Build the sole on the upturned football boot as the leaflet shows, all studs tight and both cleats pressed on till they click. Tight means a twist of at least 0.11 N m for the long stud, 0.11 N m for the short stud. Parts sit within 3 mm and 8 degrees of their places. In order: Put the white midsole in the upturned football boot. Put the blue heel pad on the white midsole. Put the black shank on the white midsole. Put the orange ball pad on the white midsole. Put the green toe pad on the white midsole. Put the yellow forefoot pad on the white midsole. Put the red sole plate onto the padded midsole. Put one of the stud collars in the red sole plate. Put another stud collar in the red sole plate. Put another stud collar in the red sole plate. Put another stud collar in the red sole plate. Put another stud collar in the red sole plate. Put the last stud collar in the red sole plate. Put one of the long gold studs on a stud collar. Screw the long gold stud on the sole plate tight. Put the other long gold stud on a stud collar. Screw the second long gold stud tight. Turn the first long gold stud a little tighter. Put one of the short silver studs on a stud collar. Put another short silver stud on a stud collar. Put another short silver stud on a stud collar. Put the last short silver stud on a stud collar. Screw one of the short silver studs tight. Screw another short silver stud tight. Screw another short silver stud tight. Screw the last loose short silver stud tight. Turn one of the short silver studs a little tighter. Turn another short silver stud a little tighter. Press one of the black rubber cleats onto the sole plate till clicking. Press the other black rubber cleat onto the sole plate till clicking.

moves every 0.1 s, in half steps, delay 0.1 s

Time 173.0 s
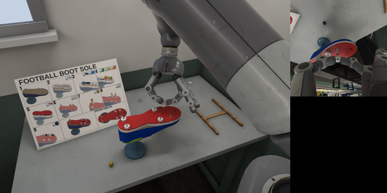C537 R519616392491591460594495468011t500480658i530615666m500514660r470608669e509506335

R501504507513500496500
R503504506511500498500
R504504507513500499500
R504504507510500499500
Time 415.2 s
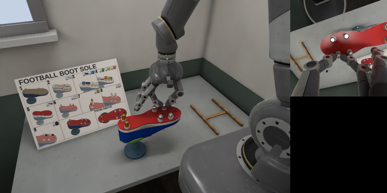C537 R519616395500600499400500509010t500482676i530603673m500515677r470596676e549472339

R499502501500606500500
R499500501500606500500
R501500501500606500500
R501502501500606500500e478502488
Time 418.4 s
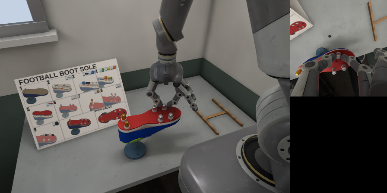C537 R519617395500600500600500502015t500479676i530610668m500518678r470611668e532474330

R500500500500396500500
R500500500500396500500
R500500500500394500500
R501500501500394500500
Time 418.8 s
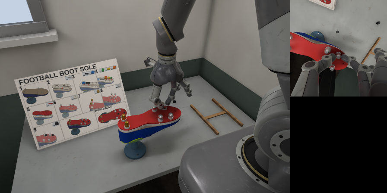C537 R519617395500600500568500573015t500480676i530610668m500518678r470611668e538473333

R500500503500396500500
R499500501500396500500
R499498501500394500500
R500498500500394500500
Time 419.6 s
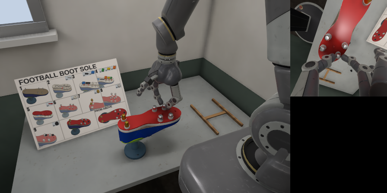C537 R519617395500600500423500564015t500479676i530610668m500518678r470611668e546472337

R500500497500394500500
R499500499500394500500
R500500500500396500500
R500500500500396500500
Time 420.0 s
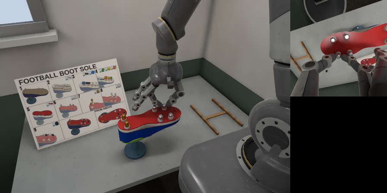C537 R519617395500600500400500498015t500480675i530610668m500518678r470611668e550472339

R500502497499394499500t500500501
R500502500499394499500e505500509
R499500501500396500500
R500500500500396500500
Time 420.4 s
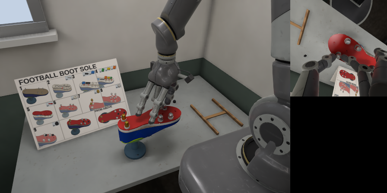C537 R519617395500600500440500420015t500480676i530610668m500518678r470611668e552472341

R501500499500402500500
R501500499500440500500
R500500500500480500500
R500500500t500501499
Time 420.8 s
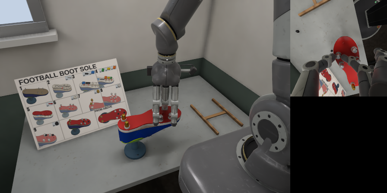C537 R519617395500600500494500400015t500480676i530610668m500518678r470611668e555472342

hold
Rt500501500i500515489m500497501r500514489
Rt500499500m500496500
hold
R500500500500502500500t500502500i500503497r500504497
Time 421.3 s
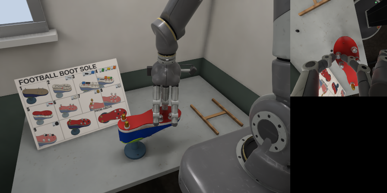C537 R519617395500600500494500400014t500479676i530623659m500516678r470622659e555472342

R500500500500506500500t500507498i500499501m500493497r500497503
R500500500500518500500t500510497i500495504m500487495r500493506
R500500500500534500500t500510496i500492506m500486494r500493506
R499500501500564500500i500491507r500492506
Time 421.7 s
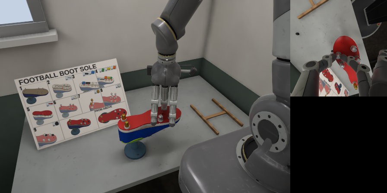C537 R519617395500600500483500401011t500481676i530619662m500515678r470620661e554472342

R499500501500592500500t500509497i500492506r500492506
R499500501500606500500i500492505m500486495r500492506
R500500500500606500500i500492505r500492505
R500500500500606500500i500493504r500492505
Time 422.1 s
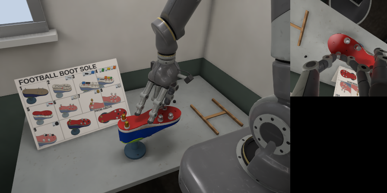C537 R519617395500600500431500428010t500482675i530610668m500515678r470612667e552472341

R501502501500606500500i500492504r500492505
R501502501500606500500r500492505
R501500501500606500500i500494503m500486494
R501500501500606500500i500494503
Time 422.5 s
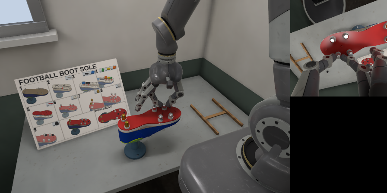C537 R519617395500600500401500511010t500482675i530600674m500515678r470601674e549472339

R501502501500606500500
R501502499500606500500e481502488
R501500499500606500500
R503500500500604500500
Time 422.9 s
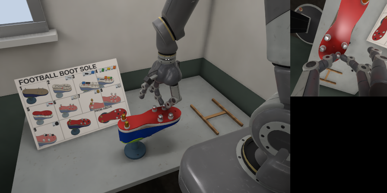C537 R519617395500600500432500574010t500482675i530596676m500515678r470599675e546472337

R503500500500604500500
R501500499500606500500
R501502499500606500500
R501502499500606500500t500506498i500501499m500491497r500501499
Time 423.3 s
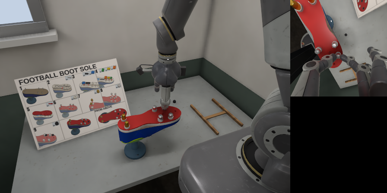C537 R519617395500600500517500599009t500482675i530595676m500514678r470599675e543472335

R501502499500606500500i500503498r500502498
R501502499500606500500i500505498
R501502499500606500500e471504486
R501502499499606499500
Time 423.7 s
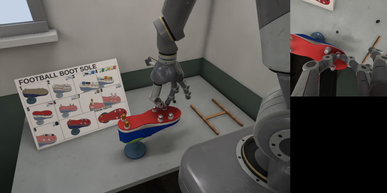C537 R519617395499600500584500555010t500482676i530599674m500515678r470600674e539473333

R499502499499606499500i500501499
R500502500501606499500
R501502499501604499500
R500502497500604500500
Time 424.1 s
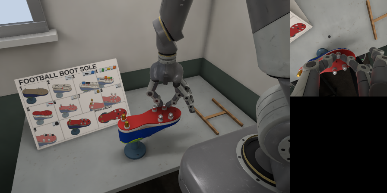C537 R519617395500600500597500477010t500482676i530600673m500515678r470601673e532474330

R500502500500606500500t500505498i500502499m500493497r500502499
R500502500500606500500i500504498r500503498
R500502500500598500500i500505498r500504498
R500502500500560500500t500504498i500504498m500494498r500504498
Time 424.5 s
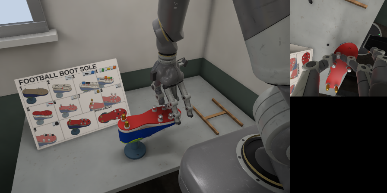C537 R519617395500600500551500414010t500482676i530603672m500515678r470603672e524477326

R500502500499520499500i500504498r500505498
hold
Ri500503498r500503498
R500500500500496500500t500503499m500495498r500501499
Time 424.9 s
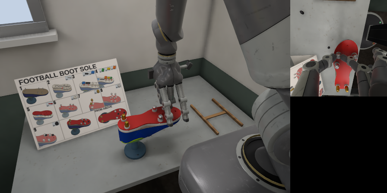C537 R519617395500600500535500406010t500482675i530608670m500515678r470609670e520479324

R500500500500480500500t500501500i500499500m500498500r500499500
R501502499500458500500t500499500m500501500
R503502500500430500500t500498500i500499501m500502500
R500500500500406500500
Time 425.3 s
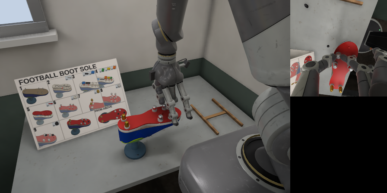C537 R519617395500600500549500413012t500481676i530607670m500516678r470608669e523478325

R500500500500396500500
R500500500500394500500
R501500501500394500500
R501500501499394501500
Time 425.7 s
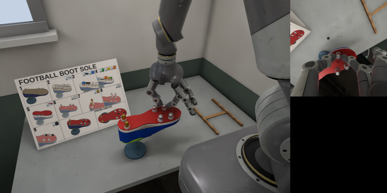C537 R519617395501600501598499481015t500479676i530608670m500517678r470608670e531475329

R501500501499396501500
R499498501500396500500
R500500500500394500500
R500500500500394500500
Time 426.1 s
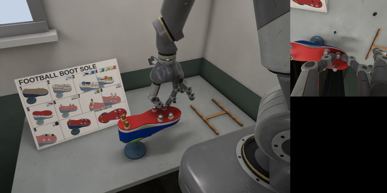C537 R519617395500600500581500558015t500479675i530608670m500517678r470608670e537473332

R500498500500396500500
R499498501500396500500
R499500501499394501500
R500500500499394501500t500501500i500503498m500501500r500503498
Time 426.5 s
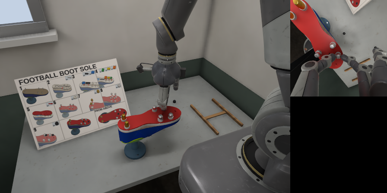C537 R519617395500600501514499599015t500479675i530608670m500517678r470608670e542472335

R500500500500394500500i500506496r500507496
R500500500500394500500r500506496
R500500500500396500500
R500500500500396500500
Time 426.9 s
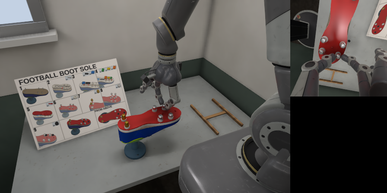C537 R519617395500600500437500578015t500480675i530613667m500518678r470613666e546472337

R500500497500394500500
R500500497500394500500
R500502500500396500500
R500500500500396500500
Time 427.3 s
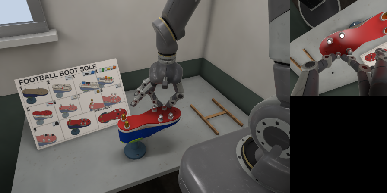C537 R519617395500600500402500518015t500480675i530613666m500518678r470614665e549472339

R500500500500396500500
R500500497500394500500e507500505
R500500497500394500500m500502500
R500500497500394500500m500501500
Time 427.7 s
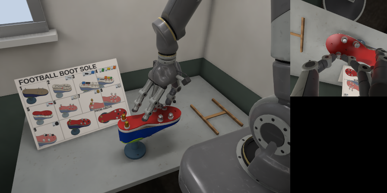C537 R519617395500600500426500433015t500480675i530613666m500518678r470614665e552472340

R503500500500396500500
R501500501500402500500
R500500500500440500500
R499500499500480500500
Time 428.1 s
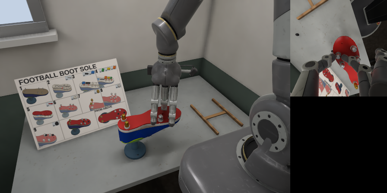C537 R519617394500600500491500400016t500480676i530613666m500519678r470614665e555472342

Rt500501500
hold
R500500500t500499500i500511491m500497500r500511492
Rm500496500
Rm500496500
